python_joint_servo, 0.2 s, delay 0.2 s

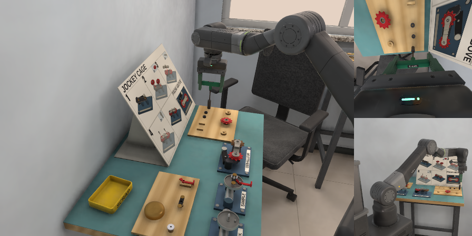R joints 6 67 30 0 83 56, 778 -144 105, 0 0 -100, 88 47 0, 75. Torso joints 424. Base. Camera 152 750 635, 57 -63 -53, -74 -68 1
arm.servo_j([0.108, 1.162, 0.523, -0.002, 1.454, 0.974])
arm.gripper.move(0.075)
torso.move(0.424)
base.move(0.000, 0.000, 0.000)

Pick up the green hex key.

arm.servo_j([0.098, 1.097, 0.542, -0.002, 1.500, 1.118])
arm.gripper.move(0.065)
